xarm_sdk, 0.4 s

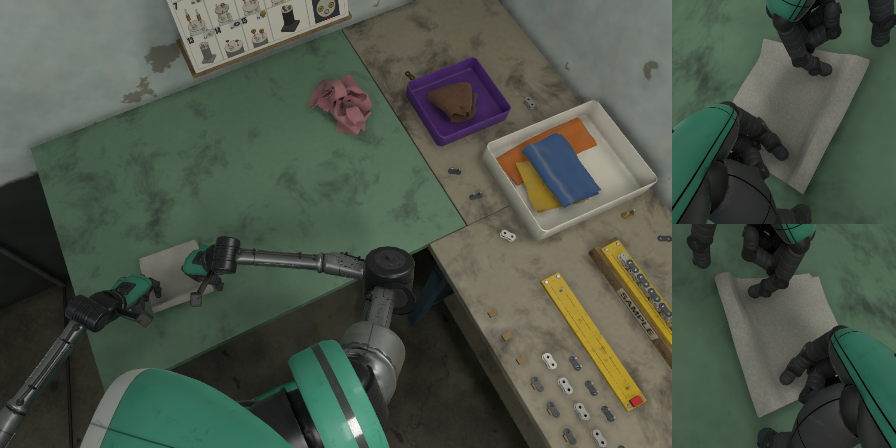R 439 -61 840, -16 -2 -99, 77 62 -14, 27, tips 14 18 124, 15 76 126, 7 44 74, -10 40 66, -22 39 59. L 446 75 841, -17 2 -99, -77 62 14, 28, tips 15 -17 124, 15 -77 125, 7 -44 74, -10 -40 67, -21 -39 60. Base. Camera -18 -180 2042, 35 -17 -92, -44 -90 0
right.set_servo_cartesian([439.4, -61.5, 840.1, -172.2, -5.0, 128.4])
right.set_gripper_position(240)
right.move_thumb(14.4, 17.7, 124.4)
right.move_index(14.8, 76.1, 125.6)
right.move_middle(6.6, 43.5, 74.0)
right.move_ring(-9.9, 40.5, 65.8)
right.move_little(-21.7, 39.3, 59.2)
left.set_servo_cartesian([446.0, 75.2, 841.3, 171.8, -4.9, -128.1])
left.set_gripper_position(249)
left.move_thumb(14.8, -17.1, 124.1)
left.move_index(15.2, -76.5, 125.5)
left.move_middle(6.7, -43.8, 74.4)
left.move_ring(-9.7, -40.1, 66.5)
left.move_little(-20.9, -39.4, 59.8)
base.move(0.0, 0.0, 0.0)

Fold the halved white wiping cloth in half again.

right.set_servo_cartesian([422.7, -62.1, 838.8, -171.9, -5.0, 128.4])
right.set_gripper_position(242)
right.move_thumb(14.5, 17.4, 124.4)
right.move_index(15.0, 76.3, 125.7)
right.move_middle(6.6, 43.6, 73.1)
right.move_ring(-9.9, 40.3, 65.5)
right.move_little(-21.6, 39.3, 59.3)
left.set_servo_cartesian([428.7, 74.8, 839.8, 171.7, -4.9, -128.1])
left.set_gripper_position(251)
left.move_thumb(14.7, -16.9, 124.1)
left.move_index(14.5, -76.7, 125.5)
left.move_middle(6.7, -43.9, 74.3)
left.move_ring(-9.7, -40.0, 66.4)
left.move_little(-20.7, -39.4, 60.0)
base.move(0.0, -0.1, 0.0)
